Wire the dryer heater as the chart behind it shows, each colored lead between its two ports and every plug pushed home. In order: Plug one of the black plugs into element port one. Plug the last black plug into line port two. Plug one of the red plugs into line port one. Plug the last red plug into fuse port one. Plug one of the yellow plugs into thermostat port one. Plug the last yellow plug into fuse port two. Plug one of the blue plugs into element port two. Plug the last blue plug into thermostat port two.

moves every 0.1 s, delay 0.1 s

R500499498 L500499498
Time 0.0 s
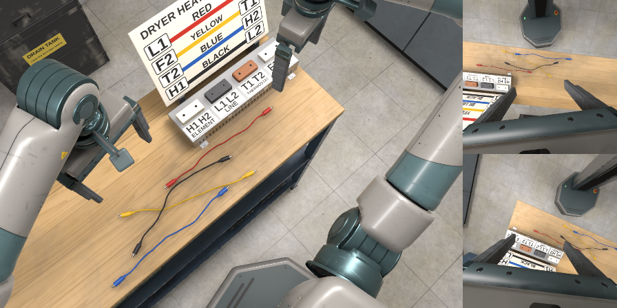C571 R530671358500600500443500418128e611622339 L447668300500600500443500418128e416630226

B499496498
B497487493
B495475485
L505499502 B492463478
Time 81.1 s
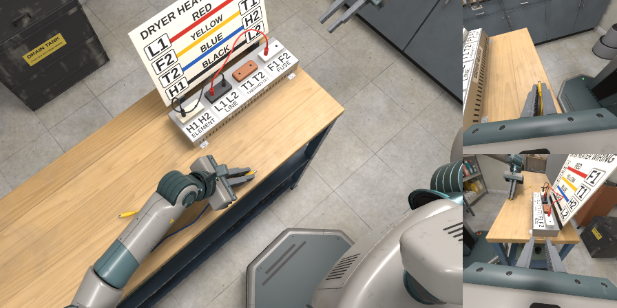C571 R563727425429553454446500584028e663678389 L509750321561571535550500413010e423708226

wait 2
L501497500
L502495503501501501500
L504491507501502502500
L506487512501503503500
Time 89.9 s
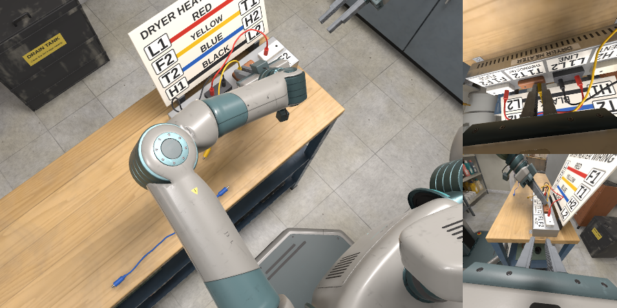C571 R563727425429553454446500584028e663678388 L503732391462571559416500446026e468655298

hold
L501499497
L503495495500499499500
L506490491499498498500
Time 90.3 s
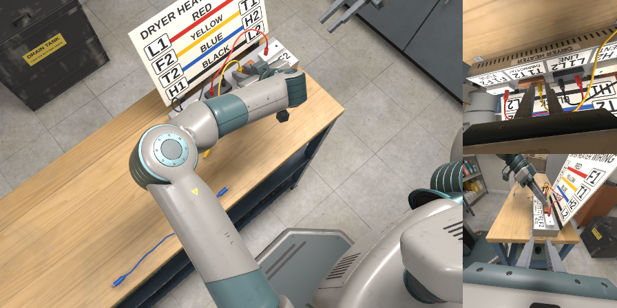C571 R563727425429553454446500584028e663678389 L503732390462571559416500446026e468655298

L509485488499497496500
L512480483499495494500
R500499498500500500497 L513477478499494491500
R499498497 L512480473499491489500
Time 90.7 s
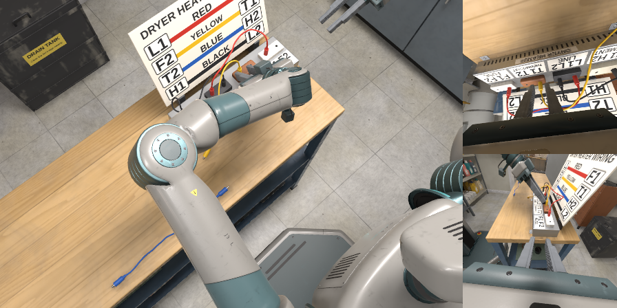C571 R563727425429553454446500584026e663678389 L506727386463574557419505441026e467651297

R497497495501500500496 L510484469498489486500
R494495492501499499500 L507489467498487483500
R492494488502499498500 L504491467497486482500
R488492484502498498500 L502492467497486481500
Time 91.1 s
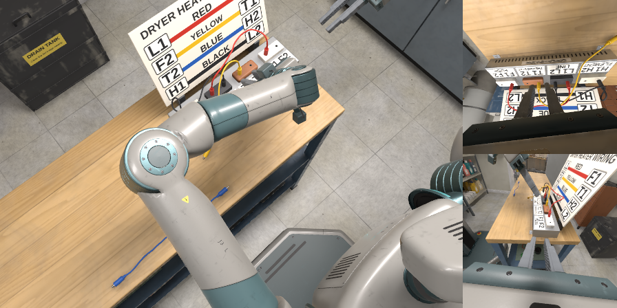C571 R562726423429554454446500584022e663678388 L509722376470581551430517431026e462650292

R484490479503498497500 L502492468497485481500
R481488474503498497500 L501493469497485480500
R477486470504497496500 L500494469497485480500
R475485466504497495500 L498495469497485480500
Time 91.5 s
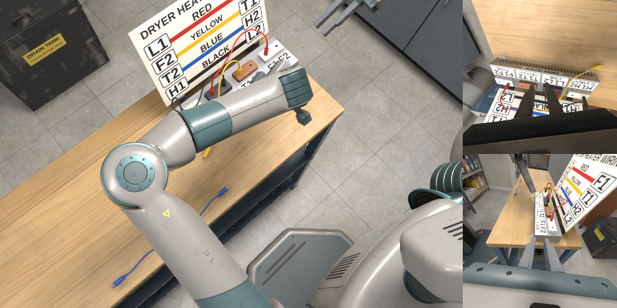C571 R557724417432557454444499583022e664676388 L509720367479587544445527421026e454651286

R473485463505497495500 L497495469497485481500
R472486462505497495500e490486504 L495496469497486481500
R471488461505496495500 L494496470498486481500
R470490461505496495500 L494497469498486480500
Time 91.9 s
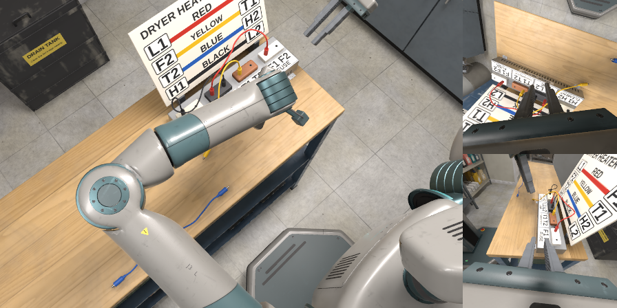C571 R548719406437564455441498581022e661672389 L508719357492592539466534412026e445655278

R469492461505496495500 L493497469497485480500
R470493462505497495500 L493497469497485480500
R470493463505496495500e473483509 L493497469497485481500e475515465
R469494463505496495500 L492498468497485481500
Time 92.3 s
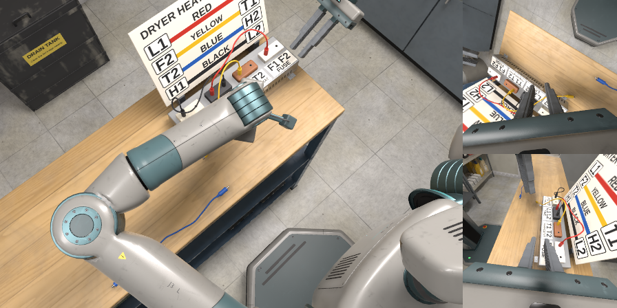C571 R537717393443570457437497578022e654667392 L506718348507593536489537408026e436660267

R468496463505496494500 L492499467497486481500
R467498463505497494500 L491502466497486481500
R467500463505497494500e460479508 L490504466497486481500
R467502462505496495500 L489507466497485480500
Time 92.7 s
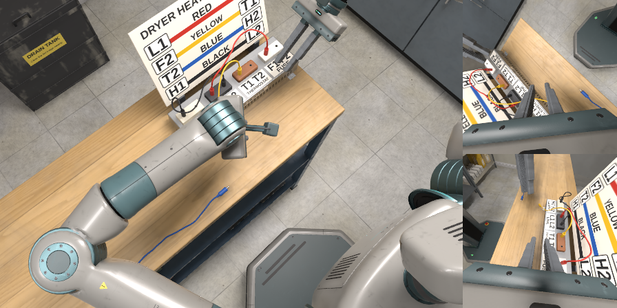C571 R525716380451577459434498575022e643661395 L503719336522591535515533407026e428667253

R468503462505496495500 L488510467498485480500
R467505462505496495500 L488513466498486481500
R467505463505497494500e449478501 L487516465498486481500
R467506463505496494500 L486518464497486481500e487531438
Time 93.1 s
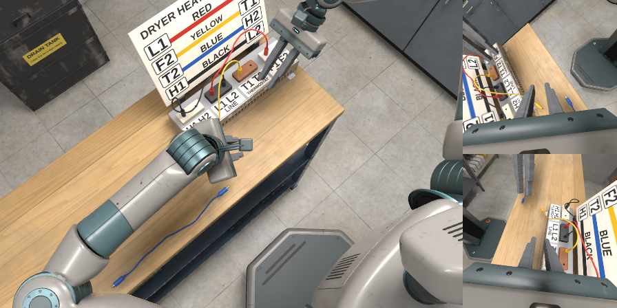C571 R516718370457581461431498572022e628654396 L499722326534586538535526410026e421677235

R468507464506496495500 L485520463497486481500
R468507464506496495500 L484520465497487482500
R468509464505497495500 L485520467498487483500
R468510465505497495500e441483491 L487519471498489485500
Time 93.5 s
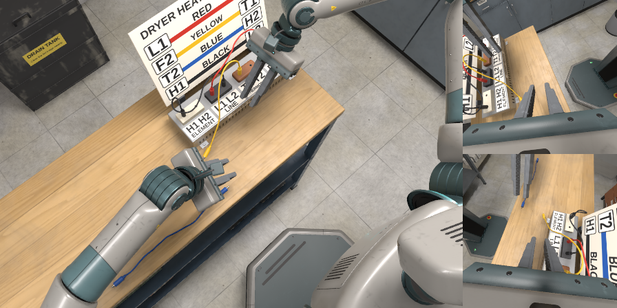C571 R503721357465587465427498568022e610647395 L493729314547578542555512417026e419686213

R468511466505497495500 L488518475498490487500
R468511467505496495500 L490515481498492490500
R469513468505496495500 L491512484499494492500
R469516469504497496500 L494507490499496494500
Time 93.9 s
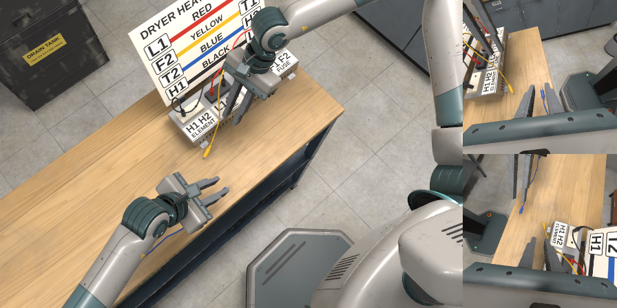C571 R494724347471590468425499566022e590642391 L490734307552573545563503423026e420692199

R471518472504498497500e448497482 L496505493
R476520477503498498500 L499502497500498498500
R481521483502499498500
R487520489502499499500
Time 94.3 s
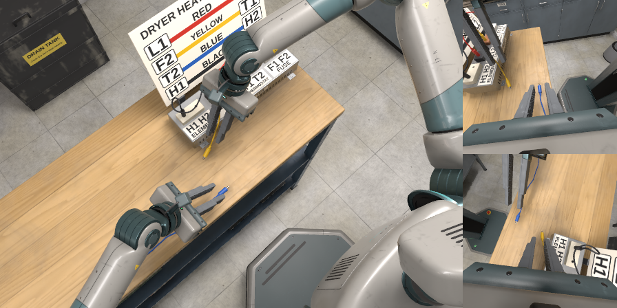C571 R483731338476593471423500563022e575642386 L488736305553570547566500425026e420693195

R491517493501499499500 L501499500
R494511495
R497507496
R498503498
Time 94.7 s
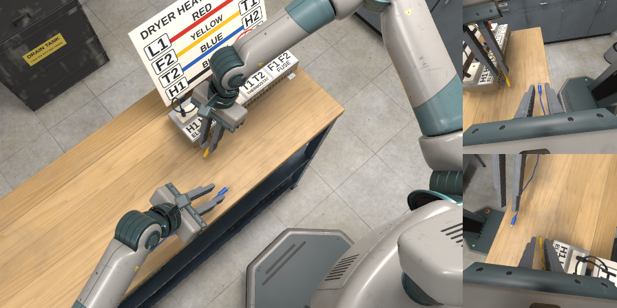C571 R480736336478593472422500563022e570644384 L488736305553570547566500425026e420693194

R500501499
hold
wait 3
R502499500 L502499501
R503499501 L503499502
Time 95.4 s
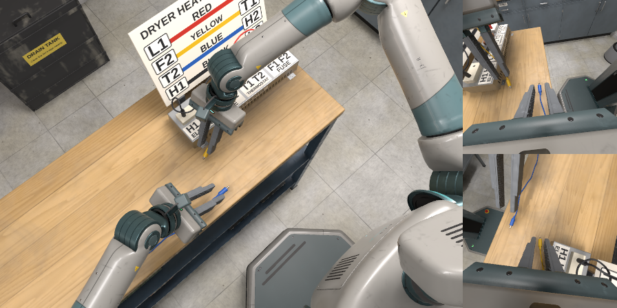C571 R480737335478593472422500563022e569644384 L488736305553570547566500425026e420693194

hold
hold
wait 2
R501500500501499500500
R501502501502498499500
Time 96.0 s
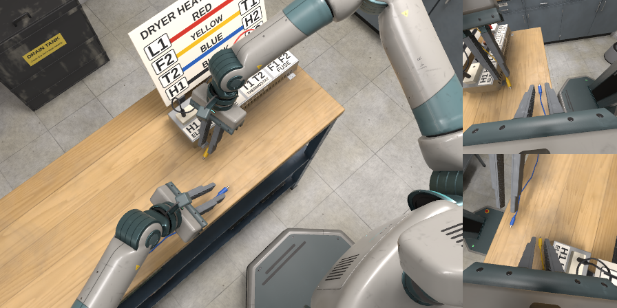C571 R480737336478593472422500563022e570644384 L488736305553570547566500425026e420693195

R500505501504497498500
R500508502504496497500
R500512502505495497500
R500516502504495497500
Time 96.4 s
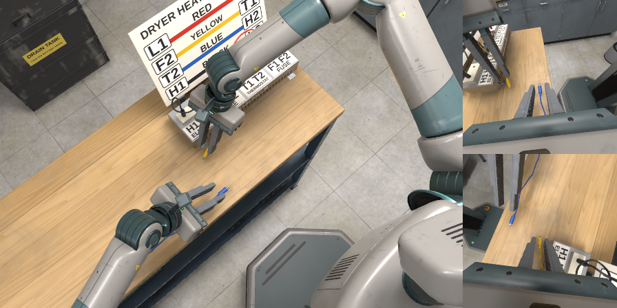C571 R480739336482595475419500559022e566645383 L488736305553570547566500425026e420693195

R500519502
R501521501502498499500
R502519501
R502515500e493506498
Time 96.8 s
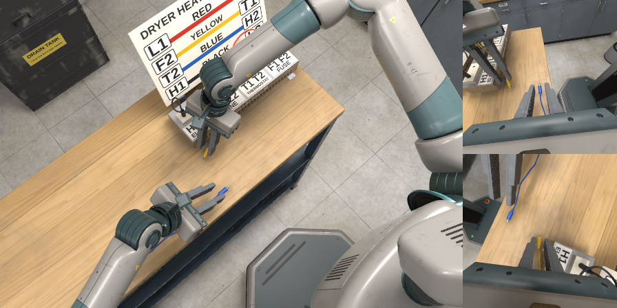C571 R480746337484596477417500556022e563648382 L488736305553570547566500425026e420693195

hold
R502504499
hold
hold
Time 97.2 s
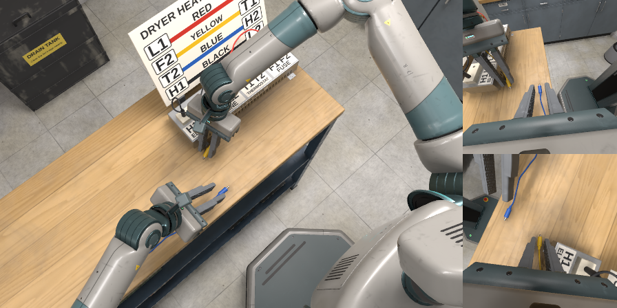C571 R480748337484596477417500556022e562648382 L488736305553570547566500425026e420693195

R501499500
R501499500500500500478
hold
hold
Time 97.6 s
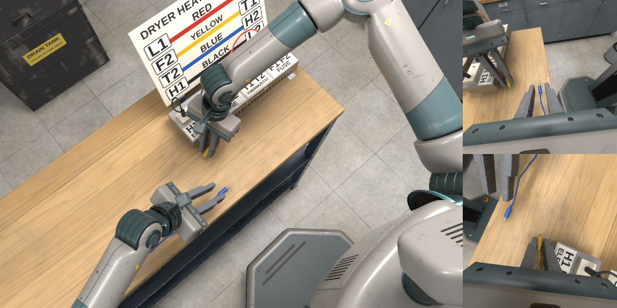C571 R480749337484596477417500556011e562648382 L488736305553570547566500425026e420693195

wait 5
R501496500
R502491500501499500500
R503483501501497499500
R505475501502495499500
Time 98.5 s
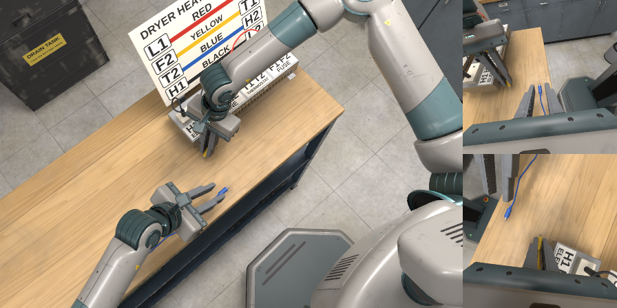C571 R480747337484596477417500556011e563647382 L488736305553570547566500425026e420693195

R508466503502493498500
R511458506503491498500
R513450511504488498500
R515444516506485498500
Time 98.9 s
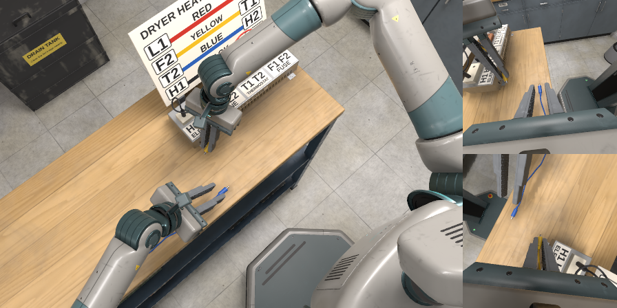C571 R482736338488597479413500549011e566641381 L488736305553570547566500425026e420693195

R516442522507483498500e516475496
R518442526507481498500
R520445531508481498500
R522447534508480498500e519480498
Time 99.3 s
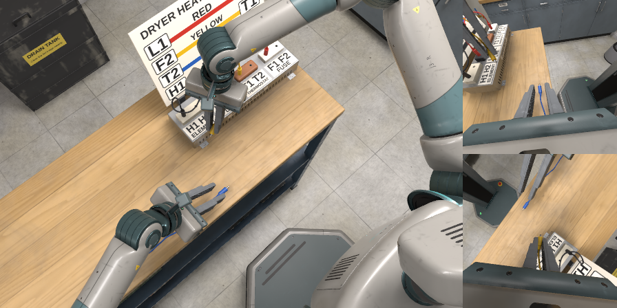C571 R487718345493599484405498531011e573633380 L488736305553570547566500425026e420693195

R523451537509480498500
R524454540509480498500
R526459542509480499500
R528465545510480499500e525490503
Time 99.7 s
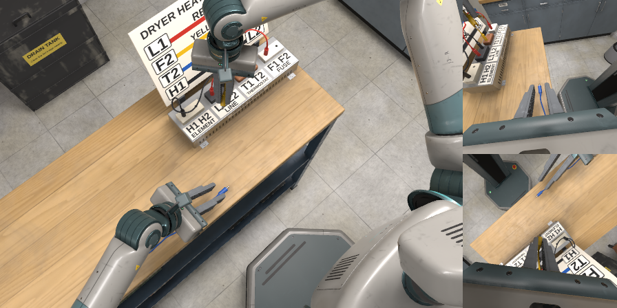C571 R495700359498600494400498505011e580628380 L488736305553570547566500425026e420693195

R529473547510479499500
R530481547511479499500
R531491549511479500500e530502509
R532499550511479501500
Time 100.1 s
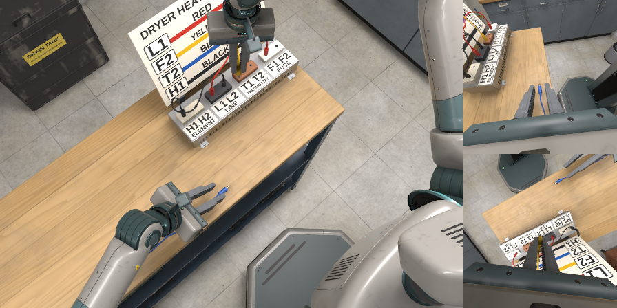C571 R503693373498600504401499484011e590626383 L488736305553570547566500425026e420693195

R532506551511480502500
R532510550511480503500
R531514550511481504500e545518516
R531517549512481505500
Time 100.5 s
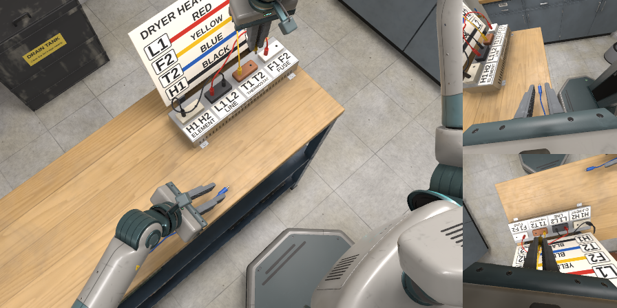C571 R513695389494599515408500461011e605631388 L488736305553570547566500425026e420693195

R529520547512482507500
R526524544513483509500
R521529538515486511500
R518534531517488512500
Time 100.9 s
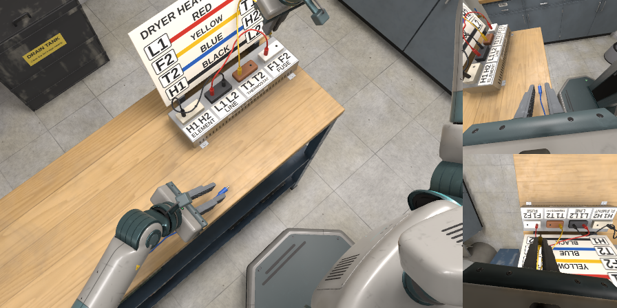C571 R522702405482595526418500443011e622640392 L488736306553570547566500425026e420693195

R515538523518491513500e546535507
R513539517517492514500
R511538510516494514500
R509535505514495513500
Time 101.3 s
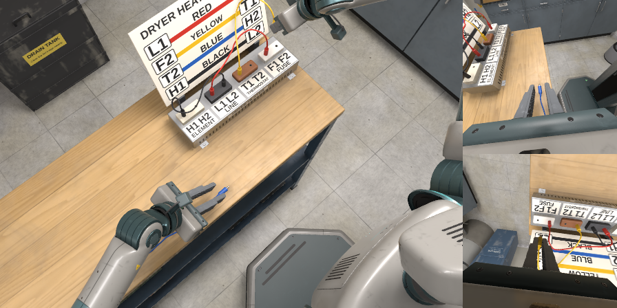C571 R528716414463583543425500434011e637652394 L488736306553570547566500425026e420693195

R506529501511497511500
R505523499509498509500
R503515498506498506500
R502509498504499504500
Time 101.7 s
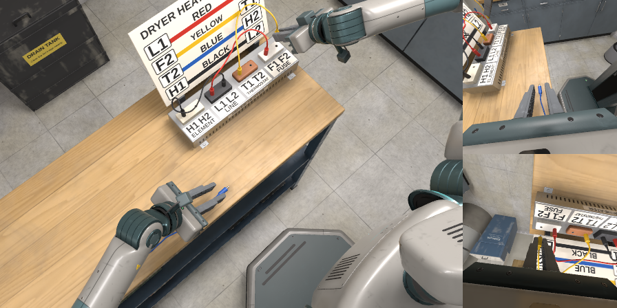C571 R529725414454573550427500432011e643661394 L488736306553570547566500425026e420693195

R501504498
R501501498501500501500
R501500499
hold
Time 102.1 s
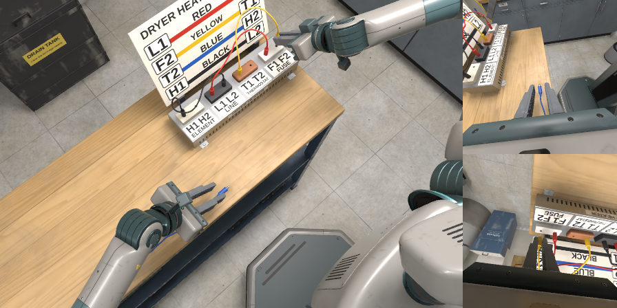C571 R530727414452571551427500432011e644663395 L488736306553570547566500425026e420693195

hold
R501500499
R501502499
R502504498e498499500
R502505498
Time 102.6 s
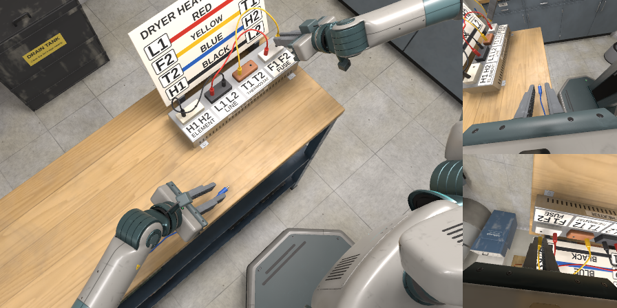C571 R530728414452571551427500432011e644663395 L488736306553570547566500425026e420693195

R501505499
R501505499
hold
hold
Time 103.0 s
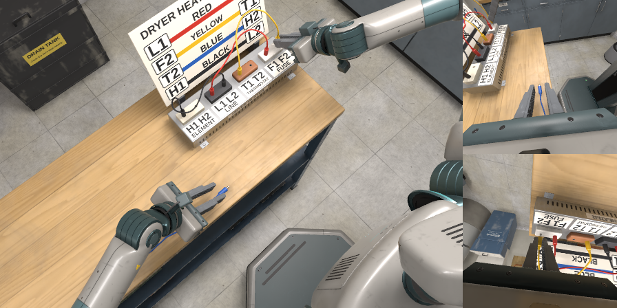C571 R530729414452571551427500432011e644663395 L488736306553570547566500425026e420693195

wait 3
R501500499
R501501499
R501502499
R501502499
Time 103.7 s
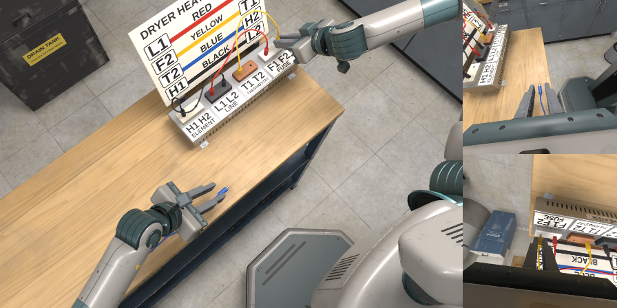C571 R530730414451571552427500432011e644664395 L488736306553570547566500425026e420693195

R501504499
R501506499
R501508499
R501509499
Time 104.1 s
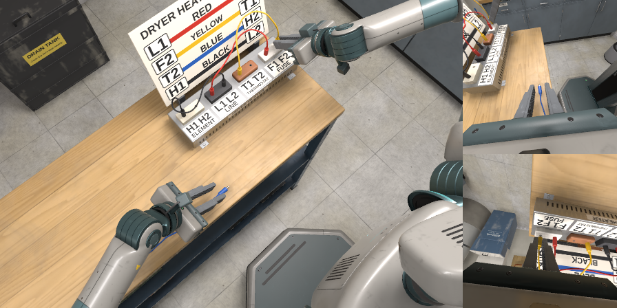C571 R530731414451570552427500432011e644664395 L488736305553570547566500425026e420693195

R501511500
R501512500
R501512500
R501510500
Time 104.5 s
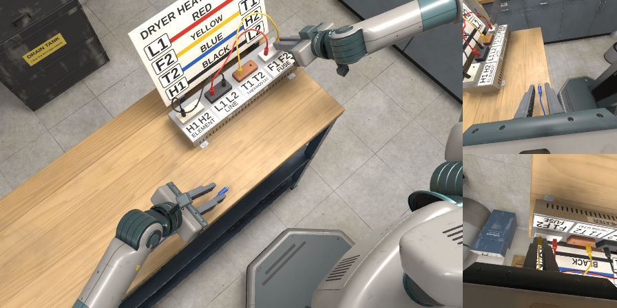C571 R530732414451569553427500432011e644665395 L488736305553570547566500425026e420693195

hold
hold
hold
R501512500
R501513500
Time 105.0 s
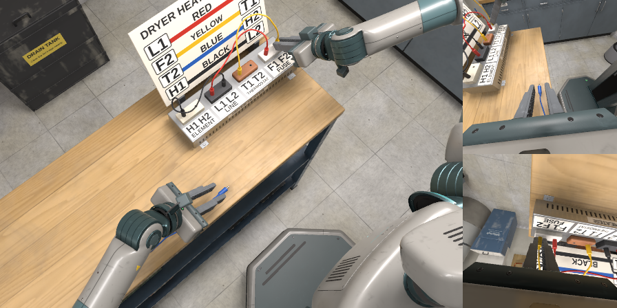C571 R530732414450569553427500432011e644666395 L488736305553570547566500425026e420694195

hold
hold
R501511500
R501509500
R501505500
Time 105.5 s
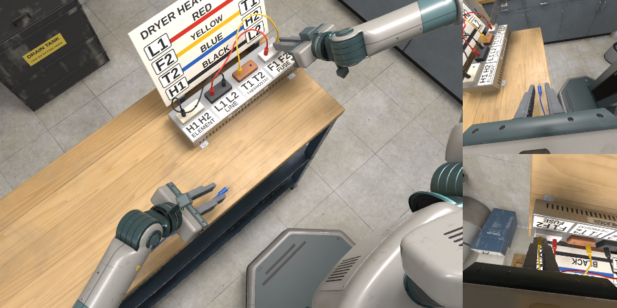C571 R530732414450569553427500432011e644666395 L488736305553570547566500425026e420694195

R501502500
R502499500
R502497500
hold
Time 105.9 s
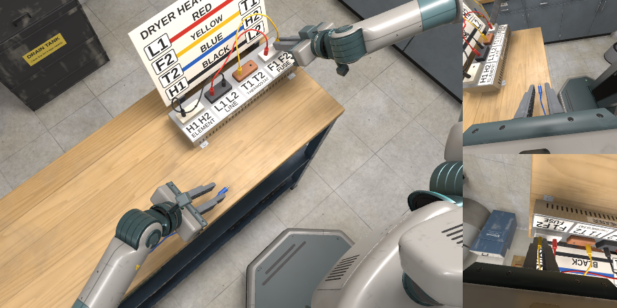C571 R530732414451571551427500431011e644665395 L488736306553570547566500425026e420694195

hold
hold
R501498500501500500516
R501500500
hold
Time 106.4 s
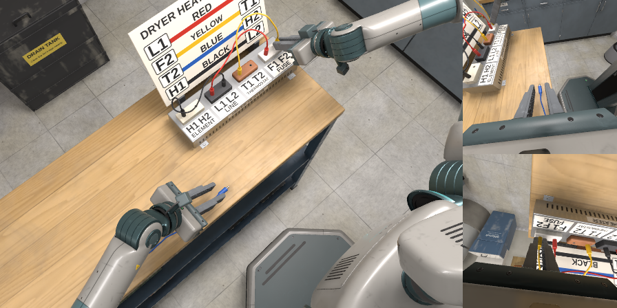C571 R530732414451571551427500431027e645665395 L488736306553570547566500425026e420693195

R501500498
R502495495 L501501500
R505489491 L502503501
R512480485 L504506503
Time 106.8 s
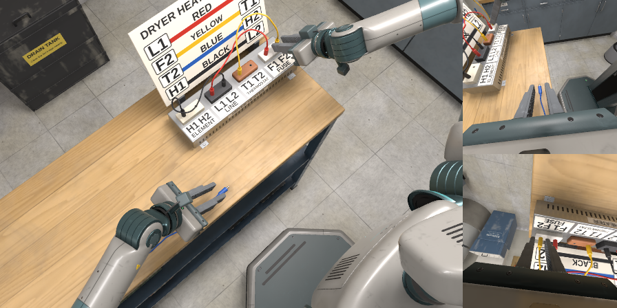C571 R531731413451571551427500431027e645665395 L488736306553570547566500425026e420694196

R520474483e519490492 L505510504
R529475491499497499500 L505512505
R536481505498493498500 L505513505
R538488519498489498500 L504513504
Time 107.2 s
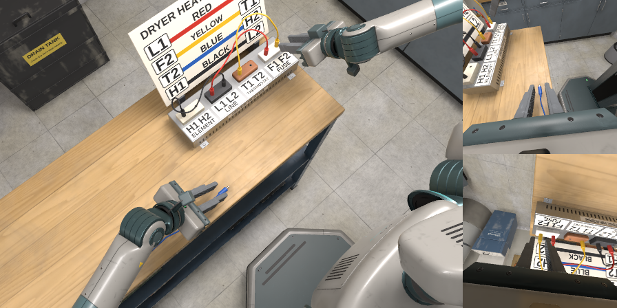C571 R537724409451571551428500430027e655663391 L489740307553570547566500425026e420696198

R537493528498488498500 L505514504
R535496533498487498500 L504515503
R533496535498487497500 L503515502e501504506
R532497536498487497500 L502515501
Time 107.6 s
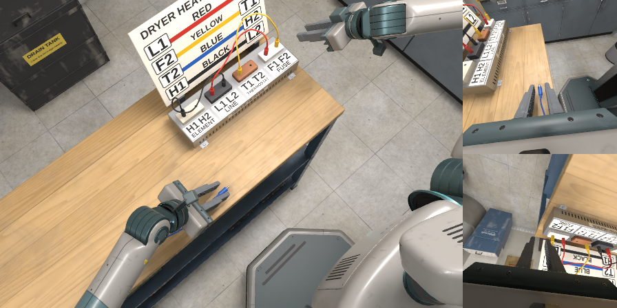C571 R551722420446574540440500420027e671670383 L491745309553570547566500425026e420698200

R529497535498488497500 L501513501
R524498528499490498500 L501511500
R517498520499493499500 L500508500500500501500
R510498511
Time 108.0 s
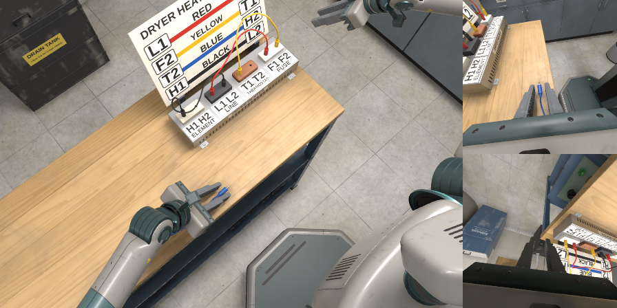C571 R559721430444576532451499413027e677673379 L491749309553571547566500425026e421699200

hold
hold
hold
L501499499500500500473
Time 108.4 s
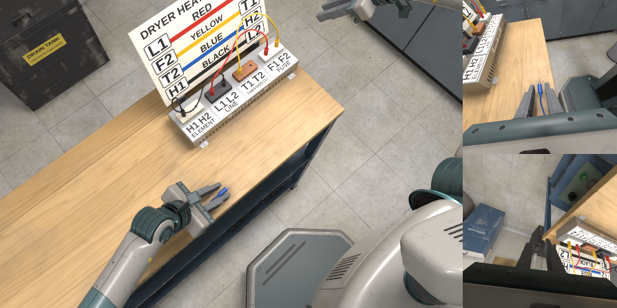C571 R560721431443576531452499413027e678673379 L491750309553571547566500425026e421700200

hold
hold
hold
hold
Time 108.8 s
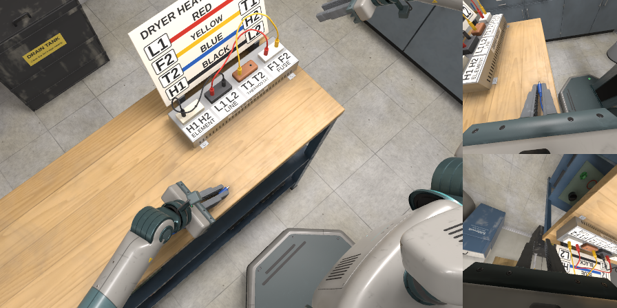C571 R560721431443576531451499413027e678673379 L491750309553571547566500425010e421700200

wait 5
R500499498 L499500498
hold
hold
R500499498
hold
hold
L500497500
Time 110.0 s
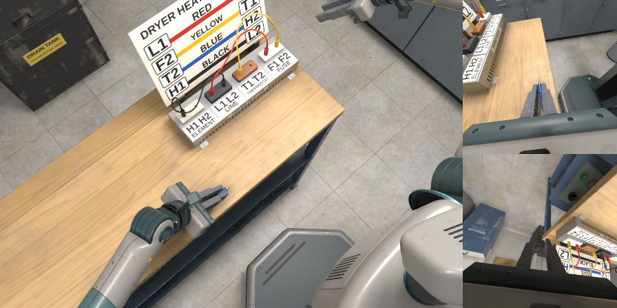C571 R560721431443576531451499413027e678673379 L491750309553571547566500425010e421700200

L501495501500501501500
L502489503500502503500
L504484506501504506500
R500499499 L505478510501506508500
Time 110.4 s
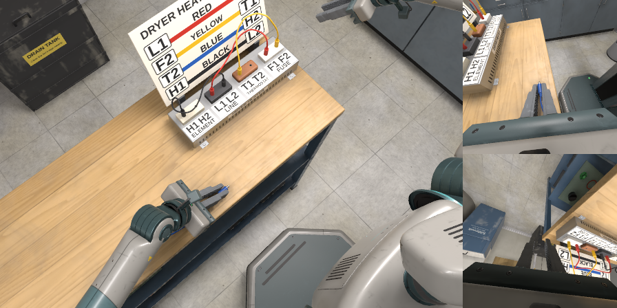C571 R560721431443576531451499413027e678673379 L492746311551573546564503423010e420698203

L506475513501508511500
L505476516501510513500
L504479517501511516500
L503482518502513518500
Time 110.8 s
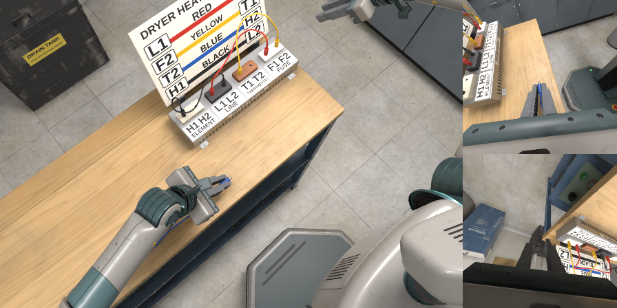C571 R560721431443576531451499413027e677673379 L493740315546578542555511418010e419692214

L502484517502514519500
L501485517502514520500
L501487517502514520500
Re498499501 L500488516502514520500e507471542
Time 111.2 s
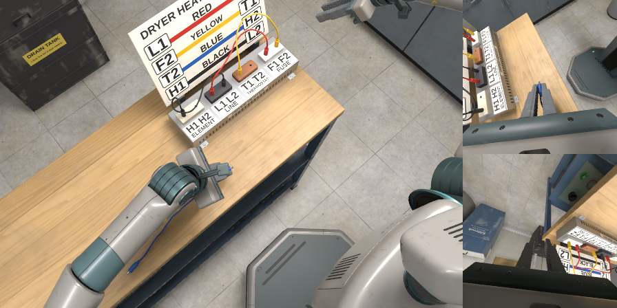C571 R560721431443576531451499413027e677673379 L494735322534586537538524410010e420684229

L498489516502515520500
L497489515502515520500
L496490515502514520500
L495492515502514520500
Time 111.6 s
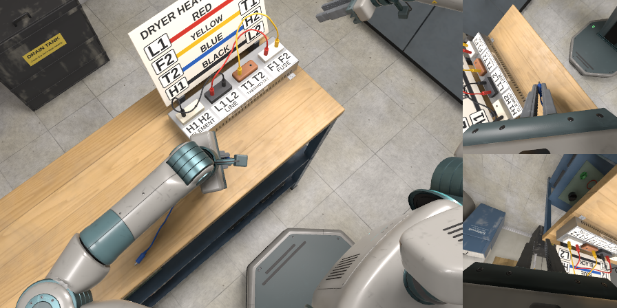C571 R560721431443576531451499413027e678673379 L493732327520592535516532406010e423675241

L495493514502514520500
L495494514501514521500
L495494514502514521500
L495495515502515520500
